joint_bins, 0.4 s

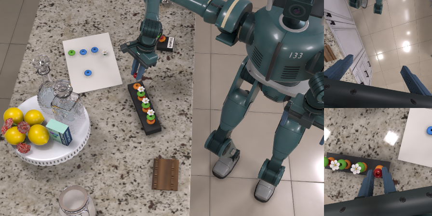R joints 76 93 -61 123 -96 89 46, 380 -425 119, 33 -10 -94, -28 -96 0, 19. L joints 136 35 -99 77 -56 115 -133, 434 207 353, 0 0 -100, 0 100 0, 110. Torso joints 376. Base. Camera 1266 259 1526, -48 -31 -83, -55 84 0

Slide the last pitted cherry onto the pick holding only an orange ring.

125 129 126 129 126 124 129 27 128 128 128 128 128 128 128 255 128 128 128 128
